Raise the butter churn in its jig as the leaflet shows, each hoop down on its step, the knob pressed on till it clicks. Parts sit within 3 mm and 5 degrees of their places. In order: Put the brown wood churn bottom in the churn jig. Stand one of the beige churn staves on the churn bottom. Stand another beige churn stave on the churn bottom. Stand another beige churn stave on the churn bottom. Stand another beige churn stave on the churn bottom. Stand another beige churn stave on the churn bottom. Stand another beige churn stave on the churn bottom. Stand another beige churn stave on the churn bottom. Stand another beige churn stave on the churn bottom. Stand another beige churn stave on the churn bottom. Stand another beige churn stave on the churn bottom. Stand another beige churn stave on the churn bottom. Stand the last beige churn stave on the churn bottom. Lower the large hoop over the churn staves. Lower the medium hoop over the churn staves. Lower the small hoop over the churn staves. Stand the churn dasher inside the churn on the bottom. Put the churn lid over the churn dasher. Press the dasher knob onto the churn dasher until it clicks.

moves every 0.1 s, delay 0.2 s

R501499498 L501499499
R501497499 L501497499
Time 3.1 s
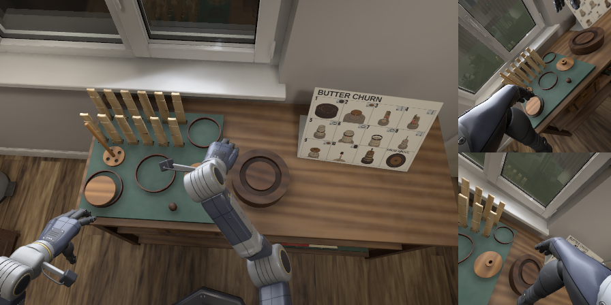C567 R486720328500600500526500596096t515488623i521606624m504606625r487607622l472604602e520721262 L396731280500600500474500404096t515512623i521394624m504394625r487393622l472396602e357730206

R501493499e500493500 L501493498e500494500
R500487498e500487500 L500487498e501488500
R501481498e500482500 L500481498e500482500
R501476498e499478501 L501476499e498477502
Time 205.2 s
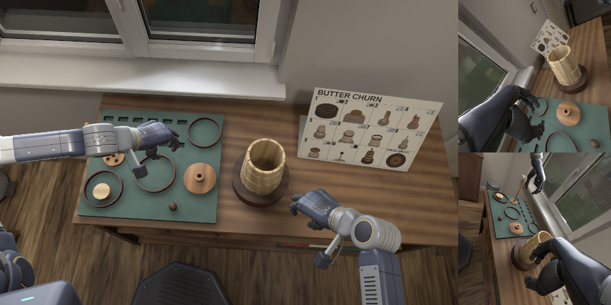C567 R543715292500600500436500577032t515523624i524570626m506570625r490540566l478538559e561656197 L449719339502600500423502436032t515477624i524430625m507430625r490460566l479461559e351656313

R499500499 L499500499
R498503498e500505501 L498504499e500505500
R498510498e500511501 L498510499e500512500
R499517499e501518502 L499517499e501518500
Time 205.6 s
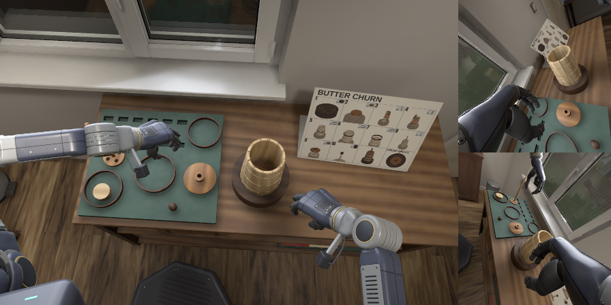C567 R544716292500600500436500577032t515523624i524570626m506570625r490540566l478538559e561656197 L450719340501600500423501436032t515477624i524430625m507430625r490460566l479461559e351656313

R499522500e501523502 L499522499e500523501
R499526500e501525502 L499526499e500525501
R499525499e501523501 L499525499e501524501
R499518499e500519501 L499519499e501519501
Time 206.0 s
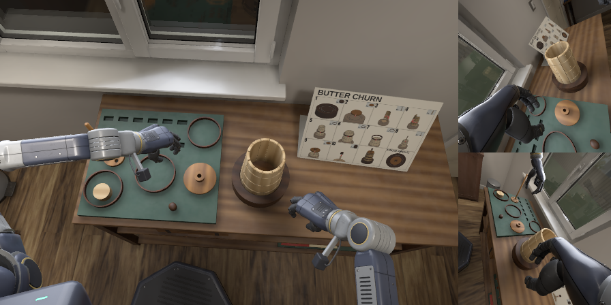C567 R543723292500600500436500577032t515523624i524570626m506570625r490540566l478538559e561664197 L450727339502600500423501436032t515477624i524430625m507430625r490460566l479461559e351663313

R499515499e500517501 L499516499e501518500
R499519499e500520501 L499519499e501521500
R499522499e501523501 L499522499e501523500
R499521499e501523501 L499522499e500522500
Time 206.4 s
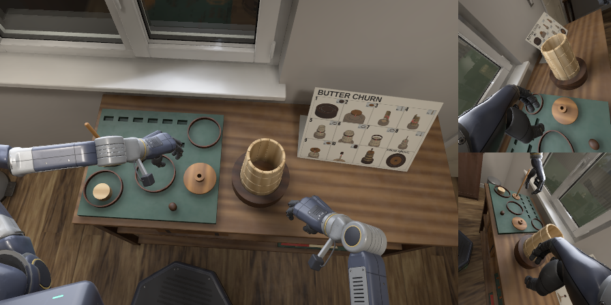C567 R544733292500600500436500577032t515523624i524570626m506570625r490540566l478538559e562672197 L450736339502600500423501436032t515477624i524430625m507430625r490460566l479461559e351672313

R499520499e501521501 L499520499e500521500
R499518499e500519501 L499518499e500519500
R499518499e500519502 L499518499e501520500
R499515499e500518501 L499516499e500519500
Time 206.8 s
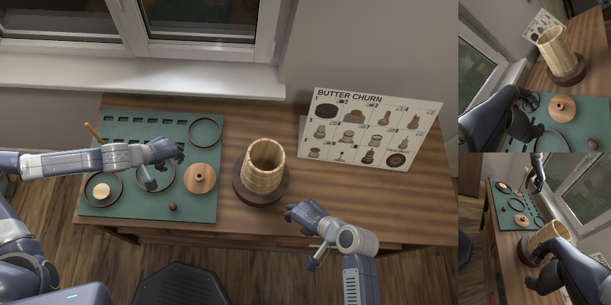C567 R544743292500600500436500577032t515523624i524570626m506570625r490540566l478538559e562684197 L450747339502600500423501436032t515477624i524430625m507430625r490460566l479461559e351684313

R499510499e500514501 L499510499e500514500
R499504499
hold
L499500499
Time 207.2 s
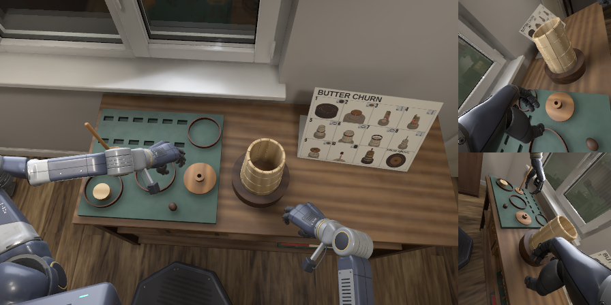C567 R543749292500600500436500577032t515523624i524570626m506570625r490540566l478538559e561690197 L450752339502600500423501436032t515477624i524430625m507430625r490460566l479461559e351689313

hold
hold
hold
Rt500496501i499506501m500495497
Rt500485502i497518502m499483485
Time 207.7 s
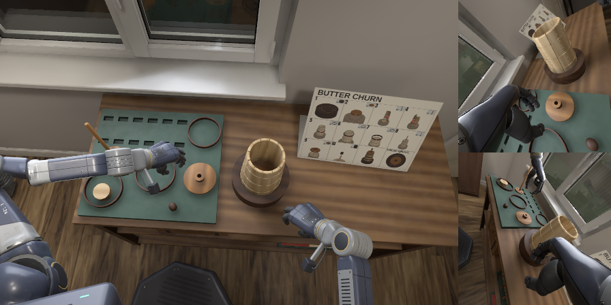C567 R543749292500600500436500577032t515523624i524570626m506570625r490540566l478538559e561690197 L450753339502600500423501436032t515477624i524430625m507430625r490460566l479461559e351689313

Rt500473500i495528500m499476469
Rt500470498i495528497m500480459
Rt501477497i494518496m501490466
Rm501498484
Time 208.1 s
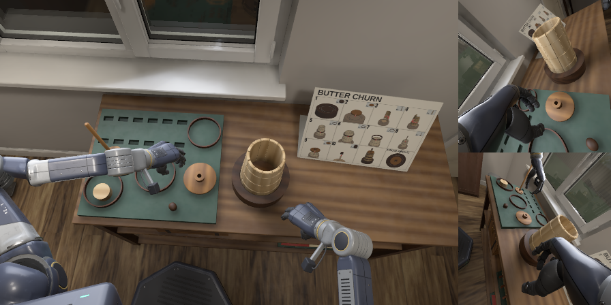C567 R543749292500600500436500577051t515505626i521593628m505549603r490540566l478538559e561690197 L450753339502600500423501436032t515477624i524430625m507430625r490460566l479461559e351689313

Rt500496499m500499494
Rm500500496
hold
Lt500504501i499494502m499505497
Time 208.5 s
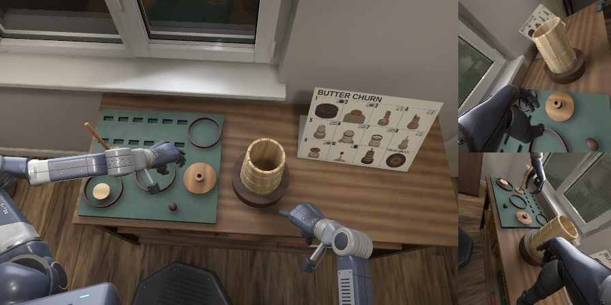C567 R543749292500600500436500577071t515488623i516605624m506543577r490540566l478538559e561690197 L450753339502600500423501436032t515477624i524430625m507430625r490460566l479461559e351689313

Lt500515502i496482502m498517485
Lt501527500i495473500m499525467
Lt501530498i495472497m500520458
Lt500523497i494481496m501508468
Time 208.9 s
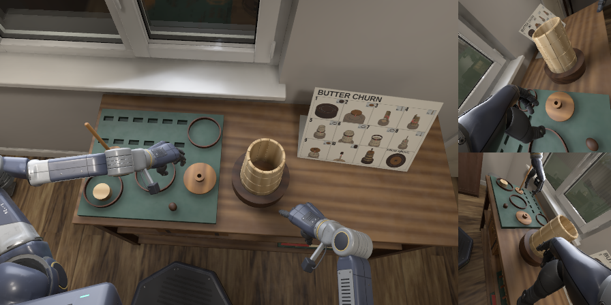C567 R543749292500600500436500577071t515488623i516605624m506544574r490540566l478538559e561690197 L450753339502600500423501436040t514485626i522418628m505442616r490460566l479461559e351689313

Lm501500483
Lt500504499m501500492
Lm500501496
R496499500t500504501i499495501 L497501499500498500500t500496501i499505501
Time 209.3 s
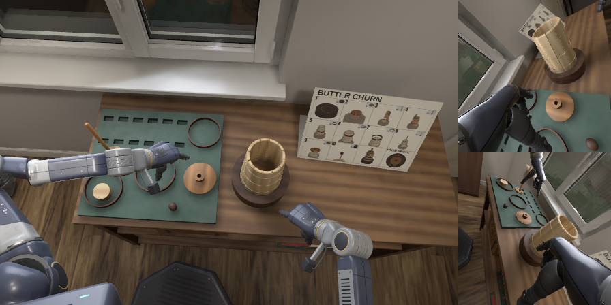C567 R543749292500600500436500577071t515488623i516605624m506544574r490540566l478538559e561690197 L450753339502600500423501436072t515512623i516396624m506455578r490460566l479461559e351689313

R486499503499500501500t500511501i499489501 L491504499498491498500t500488501i500512501
R473498507498500502500i500488501 L483507498497483496500t500489501i500512501
R458497511497500504500t500513500i500487500e505490521 L475510498496475495500t500487500i500508499e484510490
R448497514496500505500t500512500i500487500e505485530 L471512498495470494500t500488500i500508499e482513489
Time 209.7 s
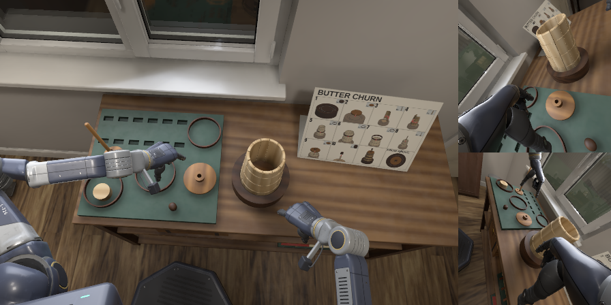C567 R540749293499600499436500577060t515495624i515597625m506544574r490540566l478538559e562690198 L447754339504600499429501429059t515505624i515405626m506456575r490460566l479461559e350690312

R444498516496501505500t500513500i500487500e505487536 L469513497495469492500t500487500i500511500e481519487
R443498517496501505500t500504500i500498500e504490541 L469513497496468492500t500492500i500507500e481523484
R444500519496500505500t500508500i500494500m500500499r500500499l501501499e503493547 L469513496498468492500t500493500i500506500m500500499r500500499e484526485
R445502522496500506500t500503500m500500501r500501500l501501500e502506552 L470513496499468492500t500498500i500503500m501500500r499500500e485529484
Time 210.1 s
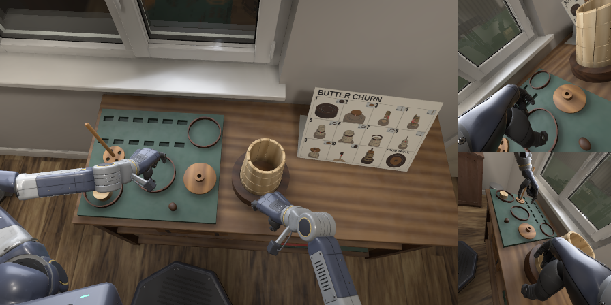C567 R517748299492599492436501577038t515509624i515581625m506544574r490540566l478538559e564684210 L435759338515599496467501406039t515490624i515417625m506456574r490460566l479461559e342697307

R448505527497501505500t500504500i500495500m500500501 L470513496500468492500t500497500i500504500r500500501e488529484
R450507530497501505500t500503500m500500501r500500501 L471513495500468492500t500501500i500501500r500500501e490529484
R452509533497500505500t500507499i500493499m500500499r500500499 L471515495501468491500t501492499i501510499m500500499r500500499l500500499e493530483
R454511535497500505500t501515498i502484497m500500497r500500497l500500497 L471518496503469492500t500498500i500501500m499500500r500500499l501500500e496532483
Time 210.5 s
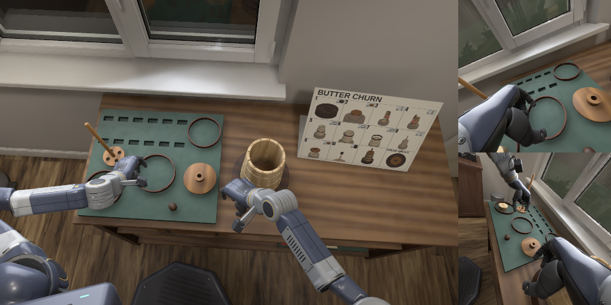C567 R494750310484598486437501577032t515514624i515578625m506544575r490541566l479539559e564684233 L423765337528596505515501401032t515486624i515421625m507456574r490460566l479461559e335709300

R458514537497500504500t500503500i500497500m500500499r500499500l500499500 L474527496503472493500t500492499i500508499m499500499r500500499l500500499e500535482
R461516539498501504500t500496501i500506501m500500501r500500501l500500501 L479534495503476495500t499502500i499496500m500500501r500500501l500500501e503533484
R464517542498501504500r500500502 L488532496502485497500i500497500e504523490
R466518544498501504500l500500501 L496525498
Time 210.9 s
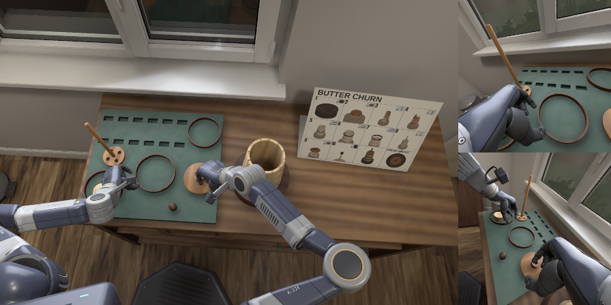C567 R474755326478596480436501577018t516523624i516569624m506543573r490540565l479539558e556688258 L411775337534592522556500417024t515481624i515427625m506456574r490460565l479461559e332723291

R466519545498500504500 L499513499
R466519545498500503500
R466519544498501503500e451526535
R467520541499501503500e448524530
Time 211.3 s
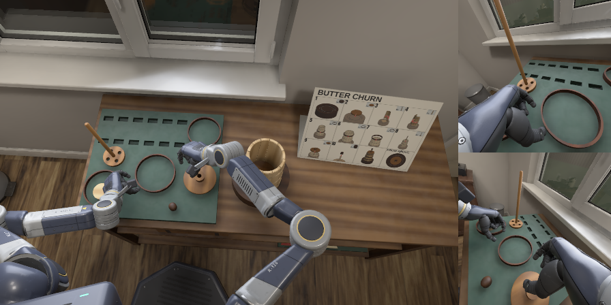C567 R458763345472593476437501577029t515516625i515577625m506543574r490540566l479539560e541699278 L409783336533591527563500422029t515484624i515423625m507456575r490460566l478461560e333730288

R473528534499501503500e450529521
R482535524e456528514 L501500499
R492533511500500501500
R499524503501500501500
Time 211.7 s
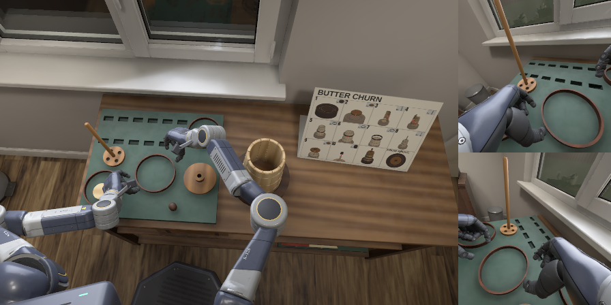C567 R444774361468591473437501578029t515516625i515577625m506543574r490540566l479539560e520711290 L409783336533591526563500422029t515484624i515423625m507456575r490460566l478461560e333729288

R502513499
hold
R502499499
hold
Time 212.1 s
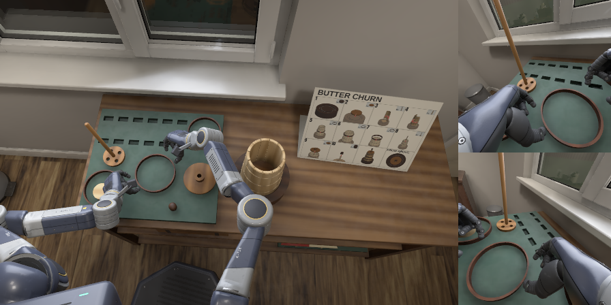C567 R442783363467591473437501578029t515516625i515577625m506543574r490540566l479539560e511718292 L409784336533591526563500422029t515484624i515423625m507456575r490460566l478461560e333730288

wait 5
L501499499
R501498499
L501499499
hold
L501499499
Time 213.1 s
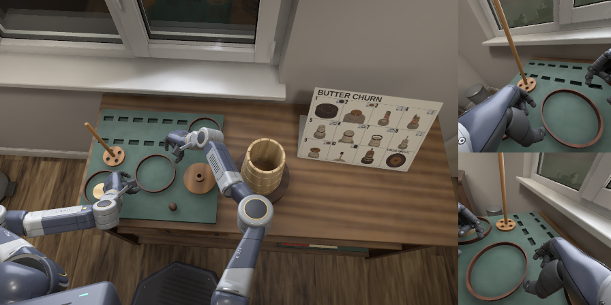C567 R443783364467591473437500578029t515516625i515577625m506543574r490540566l479539560e512718291 L409784336533591526563500422029t515484624i515423625m507456575r490460566l478461560e333730288

hold
R501505498 L501504499
R500513498 L501513499
R500518498 L501518499
R500519497 L500518499
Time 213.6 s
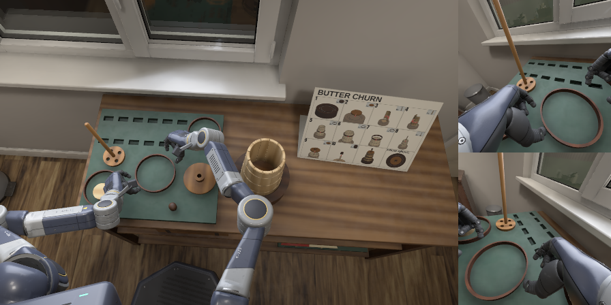C567 R443785364467591473437500578029t515516625i515577625m506543574r490540566l479539560e512719291 L409785336533591526563500422029t515484624i515423625m507456575r490460566l478461560e333730288

R500517497 L501516499e504505501
R501515497 L501514499500499500500e504504502
R500510497 L502510500
R498504497 L503504500
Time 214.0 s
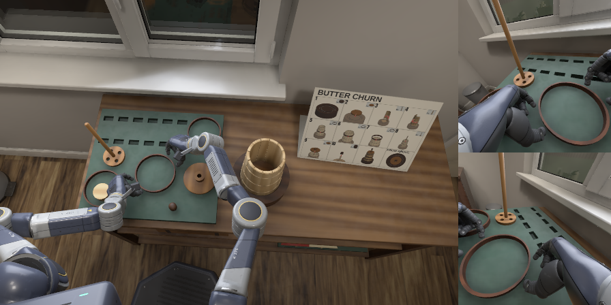C567 R443793363467591473437500578029t515516625i515577625m506543574r490540566l479539560e508724291 L409793336533591526563500422029t515484624i515423625m507456575r490460566l478461560e334733287

R498501496 L503501500
R497501496 L503501502
R498501497t500501500 L503500502t501501501
R498501497 L503501501
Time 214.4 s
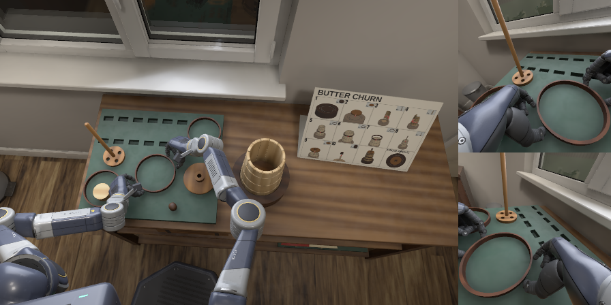C567 R442794362467591473437500578029t515516625i515577625m506543574r490540566l479539560e507725290 L410794337533591526563500422029t514483624i515423625m507456575r490460566l478461560e336734287

R498501496 L503501501t501500501
R497501496t500501500
R496501495t500501500 L503501501
R495501494 L505501503501500501500
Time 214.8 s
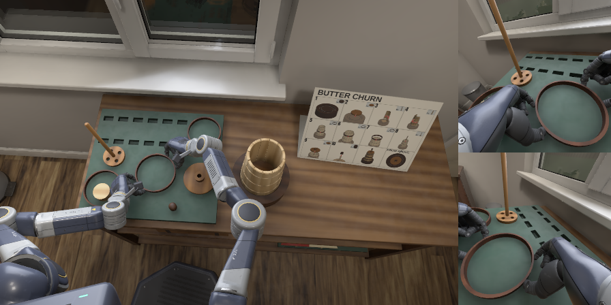C567 R441794362468591473437500578029t515516624i515577625m506543574r490540566l479539560e508725290 L411794338533591526563499422029t514484625i515423625m507456575r490460566l478461560e336735288

hold
Rt502501500i500499500 Lt503500500
Lt504500500
Rt503501500i501499500 Li501501501
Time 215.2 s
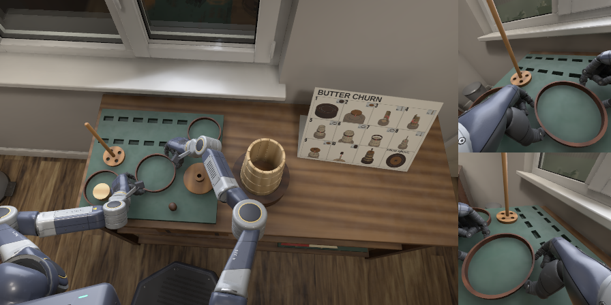C567 R441794362468591474438500578030t513516624i514578625m506543574r490540566l479539560e508725290 L411794338532591526563500423030t513484624i514422625m507456575r490460566l478461560e337735289

Lt505500501
Rt504501500
Li502501500
R496498495i502498500 L504498501t506499500
R496492495t504502500 L504492501
R496480495t505501500e509487501 L504480501t506499500
R497468494500500501500i502498501e514480503 L505468500i502502500e499490507
R505460492500502501500e523476500 L512460501501503499500t507499500e503488513
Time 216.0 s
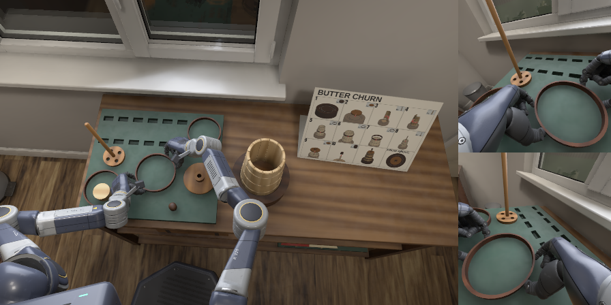C567 R441793362468591474438500578029t513516624i514578625m506543574r490540566l479539560e509724290 L412793338532591526563500423030t513484625i515422626m507456575r490460566l478461560e337735289

R517457490499504501500t506502501e533473495 L522456502501506499500t507498500e509488520
R527456488499506501500i502497500e538470490 L530455503501508500500e516489526
R532456487499507501500e539469485 L534454504501509500500t507498500e520488529
R533456487499508501500e536469482 L536454504500510499500e523484530
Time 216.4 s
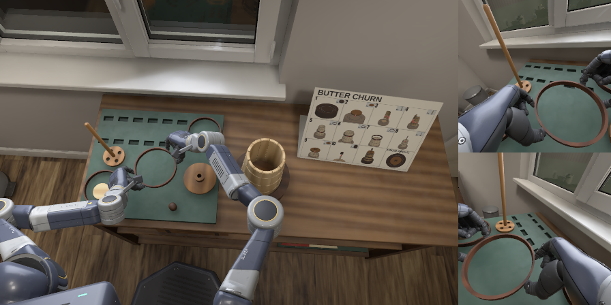C567 R445778361466591476441499581030t513516624i515578626m506543574r490540566l479539560e520713290 L415778339533591525561500420030t514485624i515422625m507456575r490460566l478461560e338730294

R533455486499508501500t507502500e532469481 L535454503500510499500
R532455486499508501500i502497500 L535454502501510499500i501503500
R531455487499508501500t507502500 L536455503501510499500t508497500
R531456487498508501500e521470476 L536455504501510499500
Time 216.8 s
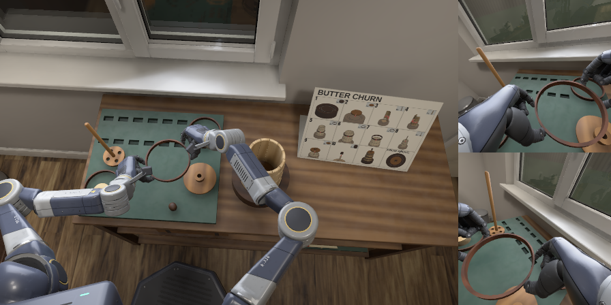C567 R462759358463591481453499588030t514516625i515578626m506543574r490540566l479539560e537699282 L429759340536591520550500413030t514485624i515422625m507456575r490460566l478461560e347723305

R532456487499508501500t507502500i502496500 L537455504501511499500i502503500e529476523
R534459486499509500500 L540458505500511499500e530474521
R538463485499511501500i502496499 L544462505500512499500e532477518
R543473484499512501500e520492468 L549471505501514499500e535483515
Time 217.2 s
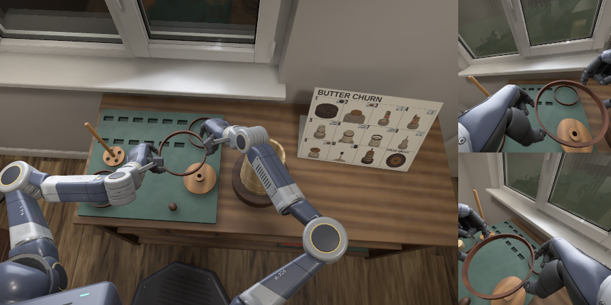C567 R478740355461591486465499594030t514516625i515578626m506543574r490540566l479539560e547686270 L443740342538591515537501407030t514485624i515422625m507456575r490460566l478461560e358714316

R547484483499512501500t508503499e522511468 L554481505501515499500t509496500e537488512
R550492483499513501500e521521468 L558489505500515498500e538492509
R551497484499514501500i502495500e518517468 L559495505500515498500e538496508
R550500484499514501500t504503500i501496500e513507468 L559497505501516498500e539497504
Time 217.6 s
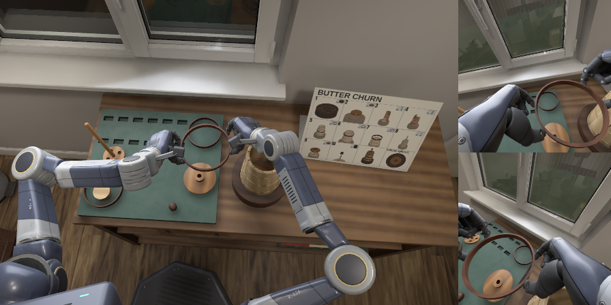C567 R499728350459591494483499599030t515516624i515578625m506543574r490540566l479539560e556682255 L462728344540591508518500402030t514485624i515422625m507456575r490460566l478461560e372706322

R549500484499514501500t501506500i501494500m500500499r500500499l500500499e510501470 L559498505501516498500e540497503
R547499485500514500500t501510499i501490499m500500497r500500497l501500497e507499472 L559498504501515498500e542497500
R546499485500514500500t501511499i501488499e505499475 L558499504501515499500t509495499i501504500e543498498
R535504488500511500500i502489499m500500497r500500497e503501482 L547503502500512499500e535501496
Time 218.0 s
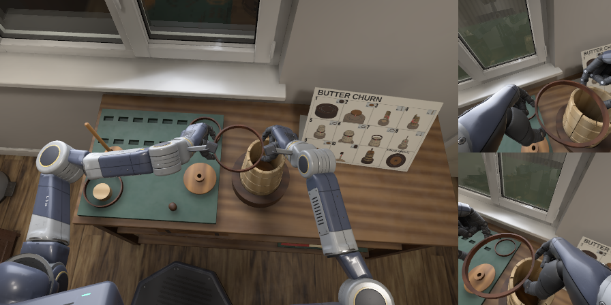C567 R524727345458591503506500600029t514516624i515578625m506543574r490540566l479539560e563686240 L486727347541591498496500400030t515485624i515422625m507456575r490460566l478461560e388704324

R519511493499506501500t503505500i502492500m500500497r500500497l501500497e502504492 L530508500500508498500e522505497
R505510497499502501500t504501500i502495500m500500497 L515508498
R496504499500500500500t504500501i502497500m500500497r500500497 L506504497t508494500i500503500
Rt504499501i502497500r500501499l500501499
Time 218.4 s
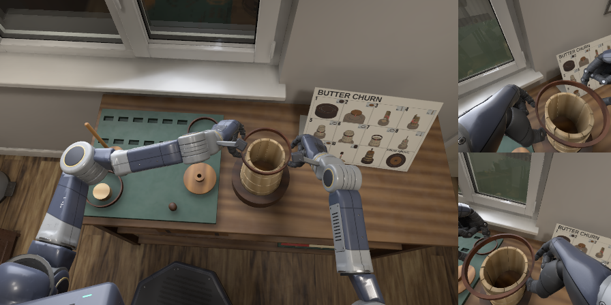C567 R542729340459591510522500597023t511521623i514576625m506544570r490540562l479539556e565686231 L505730349540591491479499402030t515485624i516423626m507456575r490460566l478461560e401704323

Rt504499501i502498500m500501500l499501500
Rt504498500i501498500m500500502r500501501l500501501
Ri501499500r500500502l500500502
Rm500500503r500500502l500500502 Lt508493500
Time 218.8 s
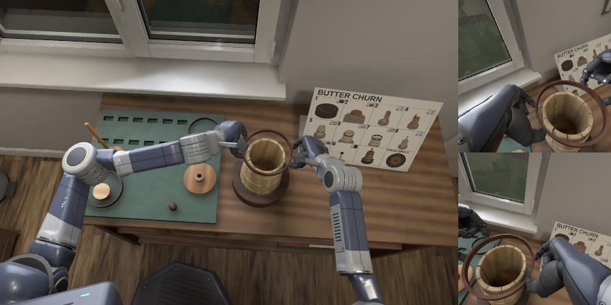C567 R542730340460591510523500597025t511520624i514577625m506544568r490541560l479540554e565686231 L505731349540591491478500402030t515485624i515423626m507456575r490460566l478461560e402705323

Rm500500502r500500502
Rm500500502l500500502
Rt504500501r500500502 Li501503499
Rm500500501 Lt507494499
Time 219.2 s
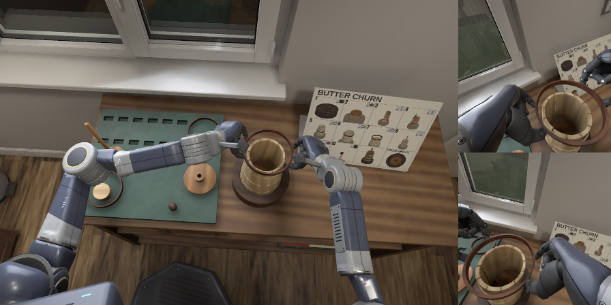C567 R542731340460591510523500597028t511518624i513579625m506544571r491541563l478540557e565686231 L506731349540591491478500402030t516484625i515423626m507456575r490460566l478461560e402705323

R492503499i502498500 L502500497
R491507499m500500501 L501505497
R491512499t504499500 L500510497
R492514499 L501513497
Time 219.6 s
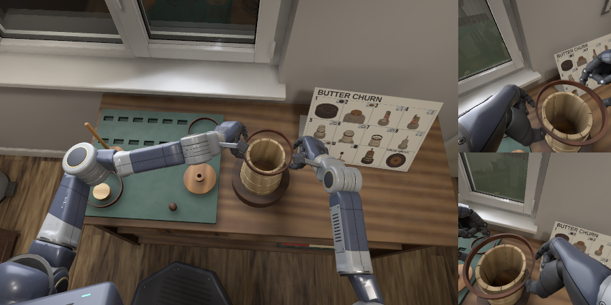C567 R542731340460591510523500597028t511518624i513579625m506544572r491541564l479540558e565687231 L505732349540591491478500402029t516484624i515423625m507456575r490460566l478461560e402705323

R493516499 L501515497
R493517498t504501500i502496500 L502515497t506494500
R493520498t503504500i502493500m500500499r500500499l500500499 L502519497e500508499
R493525499t503505500i502492500m500500497r499500497l500500498e500510505 L502523497i501503500
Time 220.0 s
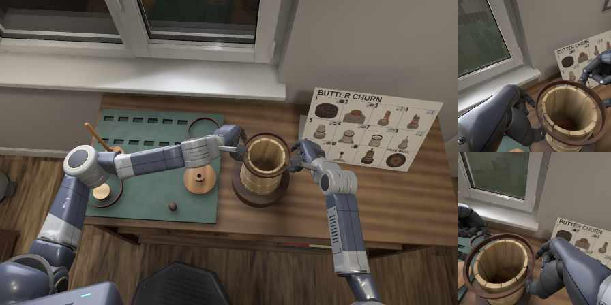C567 R542738340460591510523500597029t512517624i513580625m506543573r491541564l479540558e565690231 L505738349540591491478500402029t516484624i515423625m507456575r490460566l478461560e401709323

R493528499t503505500i502491500 L502527497
R494529499i502492500m500500497r500500497l501501498 L502528497
R494528499t503503500i502494500m500500498r500501498l501500498 L502526497
R493526499t503502500i502496500r500501499l501500499 L502524498i501503501
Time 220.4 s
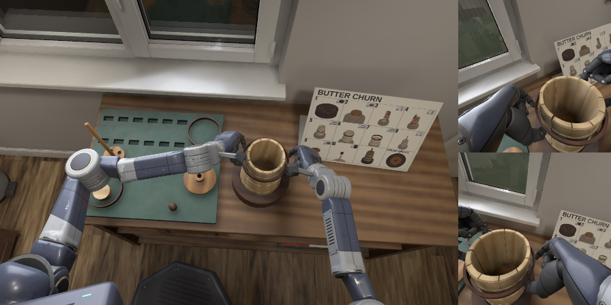C567 R542749340460591510523500597028t512518624i513579625m506544570r490541562l478540556e565694231 L505749349540591491478500402029t515483624i515422625m507456575r490460566l478461560e400714322

R492518499t503501500m500500501r500500501 L502517498
R492508499t503500500i502497500l500500501
Rm500500502r500499502l500499502 Lt506495500i501503500
R493500499m500500502r500500502
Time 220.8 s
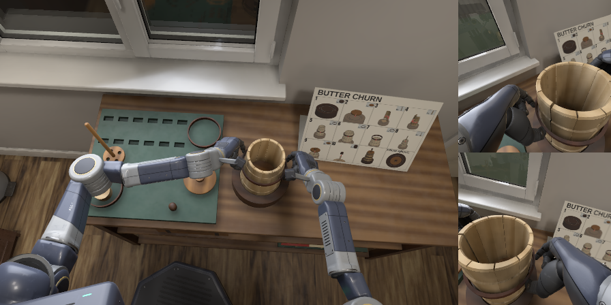C567 R542758340460591510523500597028t512518624i513579626m506543569r490541561l479540555e565701232 L505759349540591491478500402029t515483624i515422626m507456575r490460566l478461560e399720321

Rt503500500i502497500
Rm500500502l500500501 Li501503499
Rr500500501
Rl500500501 Lt506495499
Rt503499500
R493501498r500500501 L502501496e502497500
